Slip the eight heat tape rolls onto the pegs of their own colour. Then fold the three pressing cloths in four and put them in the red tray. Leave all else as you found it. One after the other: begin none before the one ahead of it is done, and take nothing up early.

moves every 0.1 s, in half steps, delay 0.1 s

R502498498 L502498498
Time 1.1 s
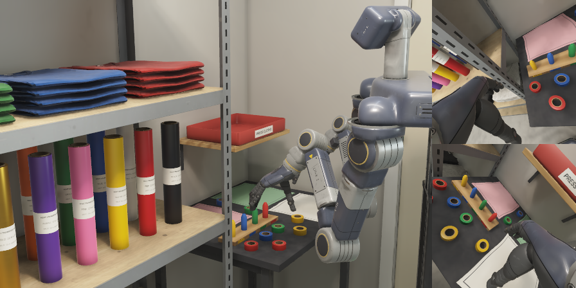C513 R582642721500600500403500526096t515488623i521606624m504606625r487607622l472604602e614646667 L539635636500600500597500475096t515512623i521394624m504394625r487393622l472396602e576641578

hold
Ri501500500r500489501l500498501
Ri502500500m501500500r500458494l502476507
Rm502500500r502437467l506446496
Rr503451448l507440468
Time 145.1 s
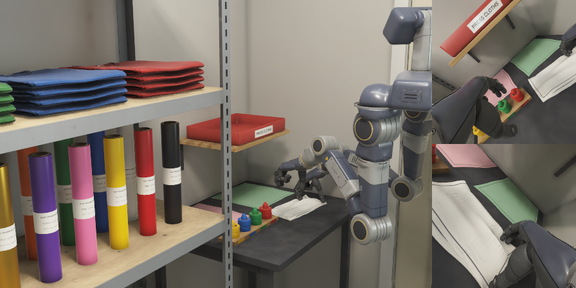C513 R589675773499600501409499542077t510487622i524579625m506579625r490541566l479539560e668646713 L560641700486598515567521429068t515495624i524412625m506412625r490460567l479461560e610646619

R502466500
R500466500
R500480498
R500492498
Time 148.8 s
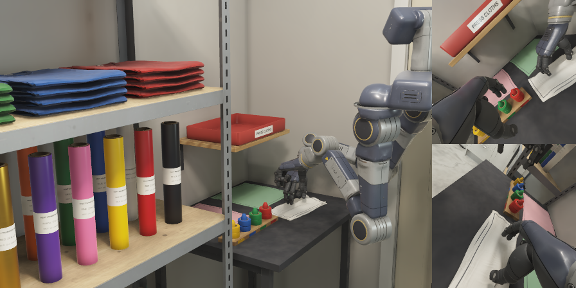C513 R574670755500600500429500430074t515502624i524591625m506591625r490541566l479539560e652636735 L560641700486598515567521429068t515495624i524412625m506412625r490460567l479461560e610646619

R498526500
R498524500
R500518500
R502512498
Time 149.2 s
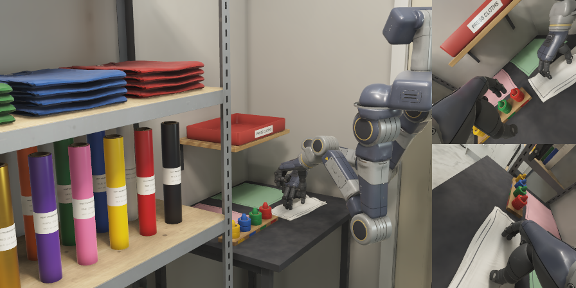C513 R573675755500600500429500430074t515502624i524591625m506591625r490541566l479539560e652636734 L560641700486598515567521429068t515495624i524412625m506412625r490460567l479461560e610646619

hold
hold
hold
Rt500510500i500491500m500491500
R502502500t500508501i500496501m500497501
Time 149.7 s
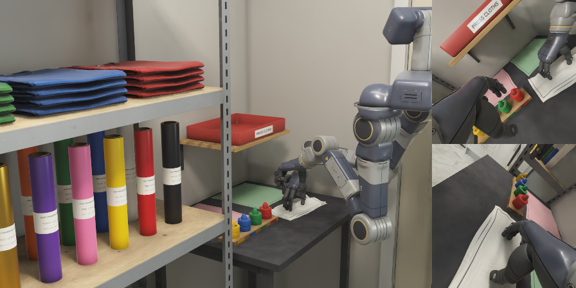C513 R573676755499600500429499430072t515503624i524589625m506591625r490541566l479539560e652637734 L560641700486598515567521429068t515495624i524412625m506412625r490460567l479461560e610646619

Rt501522499i499490500m500489499r500500498l500500498
Rt502534495i499484499m500484498r500500497l501500497
Rt503537492i499482498m500482497
Rt502528492i499482497m500483497r500500497l501501497
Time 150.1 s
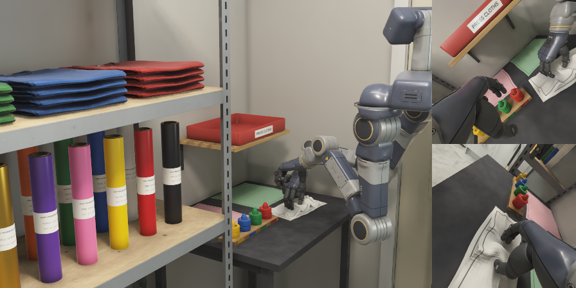C513 R573676755500600500429500430023t516536621i523574625m506573623r490541563l479539557e652637734 L560641700486598515567521429068t515495624i524412625m506412625r490460567l479461560e610646619

Rt501509498i500487498m500489499r500500497
Rt499496503i500493500m500495501l500500498
Rt499491505r500500497l500500498
Rt499492504i500499501m500500502l500500498
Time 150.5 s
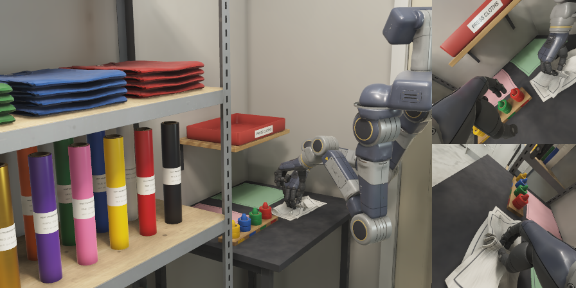C513 R573676755500600500429500430008t516541621i523564624m506563623r490540560l479540554e652637734 L560641700486598515567521429068t515495624i524412625m506412625r490460567l479461560e610646619

Rt499494502r500501497l500501498
Ri501498500m500499501
Rt499497501i501499500r499501500
Rt500497501m500500501r499501502l500500501
Rt500497501r500500503l500499502
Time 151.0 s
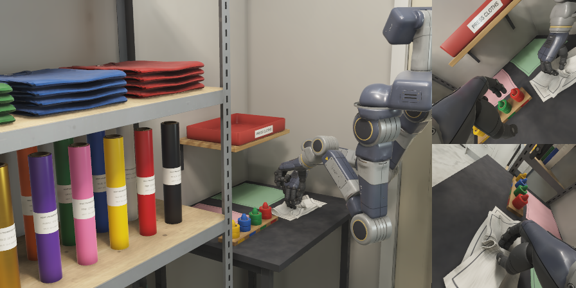C513 R573676755499600500429499430013t515535623i523563625m506563624r490541558l479541552e652637734 L560641700486598515567521429068t515495624i524412625m506412625r490460567l479461560e610646619

Rr500499503l500499503
Rt500497501i500500501m500501500r500499503l501499503
Ri500501501
Rr500500502l500500502
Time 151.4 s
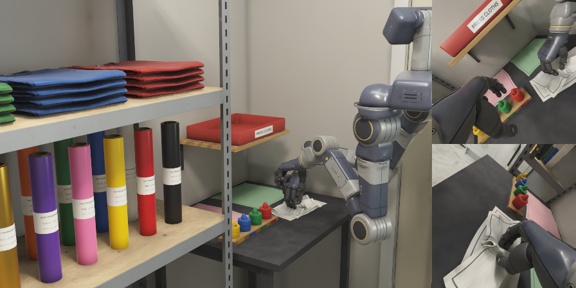C513 R573676755499600500429499430015t515533624i523563625m506564625r490541563l479540557e652637734 L560641700486598515567521429068t515495624i524412625m506412625r490460567l479461560e610646619

hold
Rr500500501
Rr500500501l501500501
Rt499491501i501507501m500507501
Rt499479501i501519501m500519501r500500502l500500501
Rt500472501i500527501m500525501l500500502
R502504498t500474500i500525500m500522500
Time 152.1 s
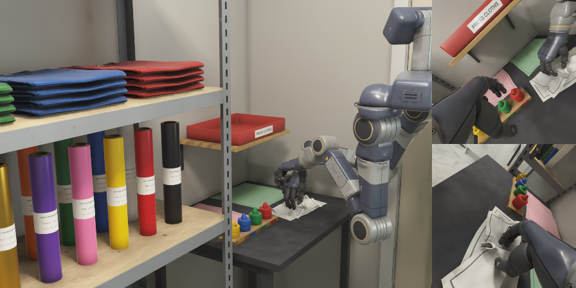C513 R574676755499600500429500430048t515516625i524577626m506580626r490541565l479540559e652636734 L560641700486598515567521429068t515495624i524412625m506412625r490460567l479461560e610646619

Rt501481499i500519498m500516499
Rt500488498i500512497m500511498
Rt500492498i500504498m500509499
Rt500495499i500497501m500507500
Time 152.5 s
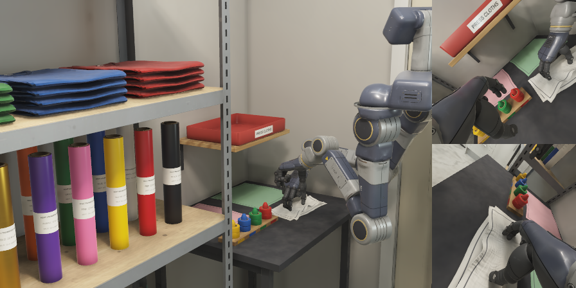C513 R574676755500600500429500430083t515497623i524597624m506594624r490541566l479540560e652637734 L560641700486598515567521429068t515495624i524412625m506412625r490460567l479461560e610646619

Rt500501501i500494502m500502501
Rt500510501i500493501m500496501l500500499
Rt500519502i500491501m500491501r500500497l500500497
Rt501526500i499488500m500487500
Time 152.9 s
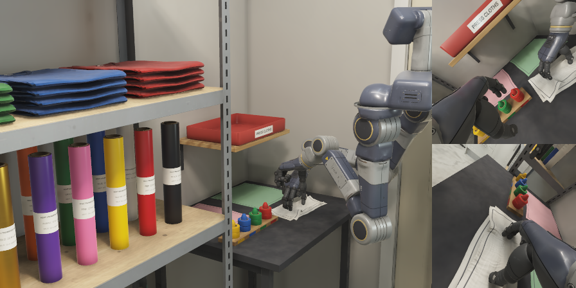C513 R574676755499600500429499430072t515503624i524589626m506592625r490541565l479540558e652637734 L560641700486598515567521429068t515495624i524412625m506412625r490460567l479461560e610646619

Ri499490500m500488499r500500497l501500497
Rt501513499m500493500r500500497l501501498
Rt501507499i500494500m500494500l501501498
Rt500504499i500494499r500500497l500500498
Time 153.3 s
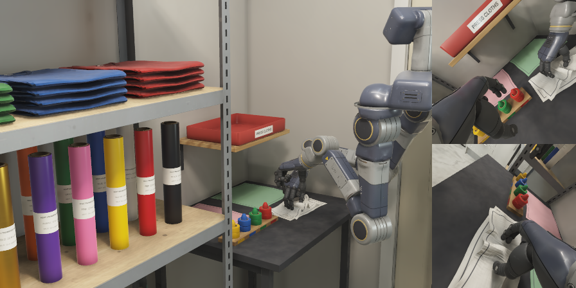C513 R574676755500600500429500430046t515519624i523580626m506579625r490541561l479540555e652636734 L560641700486598515567521429068t515495624i524412625m506412625r490460567l479461560e610646619

Rt500502499l500500498
Ri500495500m500498500r500501498
Rt500499500r500501500
Ri501498500r500501501l500500501
Rr500500502l500500502
Rr500499503l500499503
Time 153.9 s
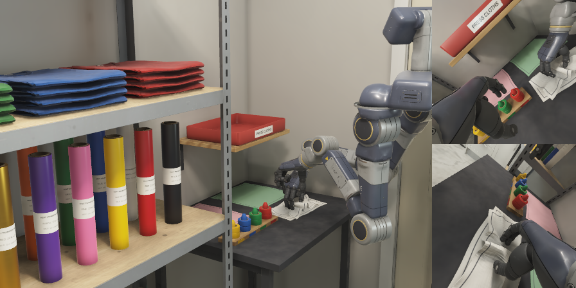C513 R573676755499600500429500430041t515520624i523576625m506576624r490542560l479540554e652637734 L560641700486598515567521429068t515495624i524412625m506412625r490460567l479461560e610646619

Rt499495501i499500500m499501501
Rt497482500i497515500m498513501
Rm498513501
Rt498486500i498512500m499513501
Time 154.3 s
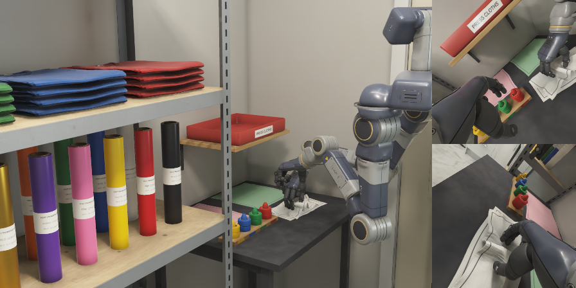C513 R573676755500600500429500430056t514511624i522584625m505581625r490540562l478539556e652637734 L560641700486598515567521429068t515495624i524412625m506412625r490460567l479461560e610646619

Ri500506500m499510500
hold
hold
hold
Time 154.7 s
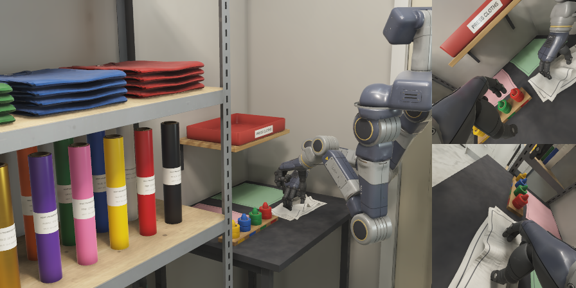C513 R574676755499600500429499430074t513502624i521593625m504589625r490540562l478539556e652637734 L560641700486598515567521429068t515495624i524412625m506412625r490460567l479461560e610646619

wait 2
R502506498
R502508496
R502512496
R502512498
hold
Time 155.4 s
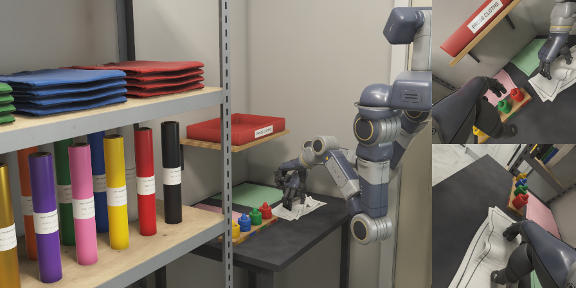C513 R574676755499600500429500430074t512502624i521593625m504589624r490540562l478539556e652637734 L560641700486598515567521429068t515495624i524412625m506412625r490460567l479461560e610646619

hold
Rt501509500i500491500m500493501
hold
R504512498i500491500
hold
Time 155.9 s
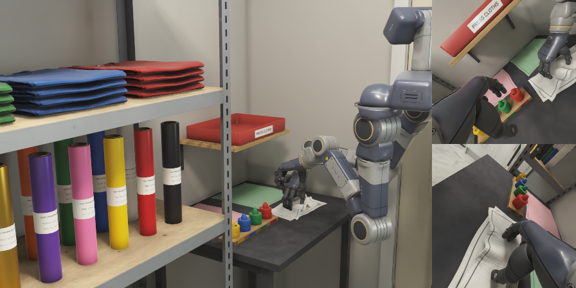C513 R573676755499600500429499429066t513505624i521586625m504587625r490540562l478539556e652637734 L560641700486598515567521429068t515495624i524412625m506412625r490460567l479461560e610646619

hold
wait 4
R504498498
R504480500
R500466502
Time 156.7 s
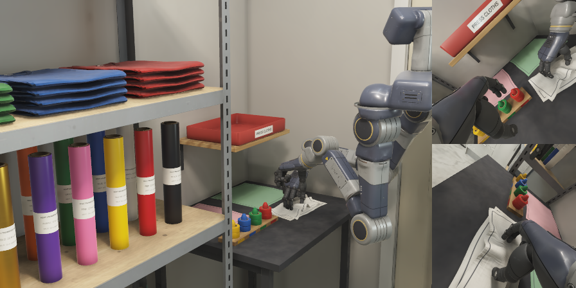C513 R574675755500600500429500430058t513510624i521583625m504583625r490540562l478539556e652637734 L560641700486598515567521429068t515495624i524412625m506412625r490460567l479461560e610646619

R500460502
R502474498
hold
hold
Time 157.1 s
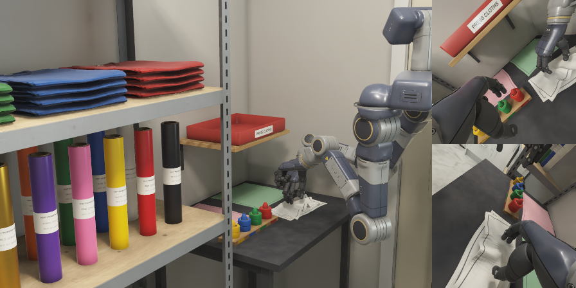C513 R574669755500600500429500430057t513510624i521583625m504583625r490540562l478539556e651636735 L560641700486598515567521429068t515495624i524412625m506412625r490460567l479461560e610646619

hold
hold
R513500487t502496500i503505500m503505500r500499503l501499502
R527500476t502489500i503512500m503512500
R538500464r500500502l500500502
